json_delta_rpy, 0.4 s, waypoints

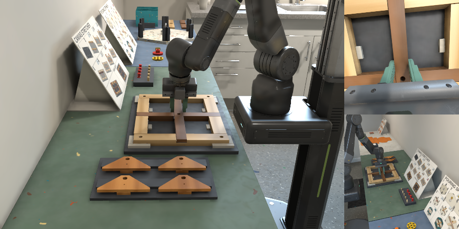R 405 92 881, 0 -22 -98, -100 -1 0, 29. Base. Camera 468 1238 1396, -3 -91 -42, -100 3 2

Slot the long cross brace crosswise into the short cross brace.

{"arm": {"position": {"x": 0.0, "y": -0.2, "z": -0.2}, "rotation": {"roll": 0.7, "pitch": 0.1, "yaw": 0.0}, "grip": 0.38}, "base": {"forward": 0.0, "left": 0.1, "turn_left": 0.0}}
